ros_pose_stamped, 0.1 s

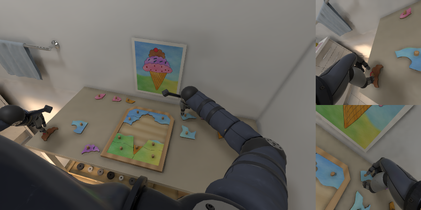R 659 -176 74, 0 -1 -100, 100 0 0, 11, tips 15 28 124, 15 66 125, 7 44 74, -10 40 66, -22 39 59. L 388 451 49, 0 0 -100, -77 -64 0, 12, tips 15 -28 124, 15 -66 125, 6 -44 74, -10 -40 66, -21 -39 59. Base. Camera 62 -170 656, 71 16 -68, 25 -97 4
right_pose: {position: {x: 0.6594, y: -0.1761, z: 0.0743}, orientation: {x: 0.708, y: 0.706, z: -0.004, w: 0.001}}
right_gripper: {position: 0.0113}
right_thumb: {thumb_x: 0.0151, thumb_y: 0.0283, thumb_z: 0.1242}
right_index: {index_x: 0.0154, index_y: 0.0657, index_z: 0.1251}
right_middle: {middle_x: 0.0067, middle_y: 0.0435, middle_z: 0.0738}
right_ring: {ring_x: -0.0098, ring_y: 0.0399, ring_z: 0.0662}
right_little: {little_x: -0.0217, little_y: 0.0394, little_z: 0.0594}
left_pose: {position: {x: 0.3881, y: 0.4507, z: 0.0486}, orientation: {x: 0.906, y: -0.424, z: 0.000, w: 0.003}}
left_gripper: {position: 0.0119}
left_thumb: {thumb_x: 0.0150, thumb_y: -0.0279, thumb_z: 0.1242}
left_index: {index_x: 0.0149, index_y: -0.0658, index_z: 0.1250}
left_middle: {middle_x: 0.0062, middle_y: -0.0438, middle_z: 0.0741}
left_ring: {ring_x: -0.0100, ring_y: -0.0399, ring_z: 0.0657}
left_little: {little_x: -0.0213, little_y: -0.0393, little_z: 0.0593}
base: {forward: 0.0000, left: 0.0000, turn_left: 0.000}

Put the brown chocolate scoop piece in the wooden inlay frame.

right_pose: {position: {x: 0.6737, y: -0.2205, z: 0.0746}, orientation: {x: 0.709, y: 0.705, z: -0.004, w: 0.002}}
right_gripper: {position: 0.0111}
right_thumb: {thumb_x: 0.0152, thumb_y: 0.0289, thumb_z: 0.1243}
right_index: {index_x: 0.0153, index_y: 0.0655, index_z: 0.1250}
right_middle: {middle_x: 0.0066, middle_y: 0.0428, middle_z: 0.0734}
right_ring: {ring_x: -0.0099, ring_y: 0.0398, ring_z: 0.0662}
right_little: {little_x: -0.0216, little_y: 0.0395, little_z: 0.0595}
left_pose: {position: {x: 0.3881, y: 0.4508, z: 0.0485}, orientation: {x: 0.906, y: -0.424, z: 0.000, w: 0.002}}
left_thumb: {thumb_x: 0.0150, thumb_y: -0.0276, thumb_z: 0.1240}
left_index: {index_x: 0.0147, index_y: -0.0654, index_z: 0.1249}
left_middle: {middle_x: 0.0060, middle_y: -0.0440, middle_z: 0.0743}
left_ring: {ring_x: -0.0100, ring_y: -0.0400, ring_z: 0.0649}
left_little: {little_x: -0.0211, little_y: -0.0399, little_z: 0.0585}
